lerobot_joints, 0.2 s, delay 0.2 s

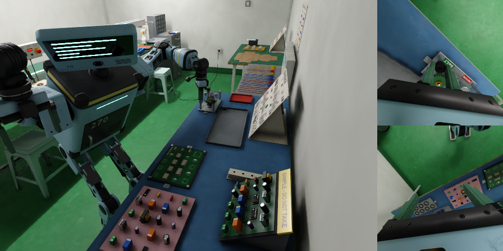R joints 29 123 32 104 130 -104 30, 379 -395 345, 0 0 -100, 0 100 0, 110. L joints 87 116 -61 120 -78 81 -128, 290 551 91, 0 -1 -100, -71 71 0, 25. Torso joints 330. Base. Camera 1027 -575 682, -51 69 -51, 81 59 -2
{"right_j1.pos": 29.0, "right_j2.pos": 123.3, "right_j3.pos": 32.1, "right_j4.pos": 103.9, "right_j5.pos": 130.3, "right_j6.pos": -104.5, "right_j7.pos": 30.0, "right_grip.pos": 100, "left_j1.pos": 87.4, "left_j2.pos": 115.8, "left_j3.pos": -60.5, "left_j4.pos": 120.3, "left_j5.pos": -78.3, "left_j6.pos": 80.7, "left_j7.pos": -127.6, "left_grip.pos": 22, "t1.pos": 330.3, "forward.pos": 0.0, "left.pos": 0.0, "turn_left.pos": 0.0}

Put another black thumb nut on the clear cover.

{"right_j1.pos": 29.0, "right_j2.pos": 123.3, "right_j3.pos": 32.1, "right_j4.pos": 103.9, "right_j5.pos": 130.3, "right_j6.pos": -104.5, "right_j7.pos": 30.0, "right_grip.pos": 100, "left_j1.pos": 86.5, "left_j2.pos": 116.0, "left_j3.pos": -60.0, "left_j4.pos": 120.3, "left_j5.pos": -78.0, "left_j6.pos": 80.3, "left_j7.pos": -119.7, "left_grip.pos": 33, "t1.pos": 330.2, "forward.pos": 0.0, "left.pos": 0.0, "turn_left.pos": 0.0}
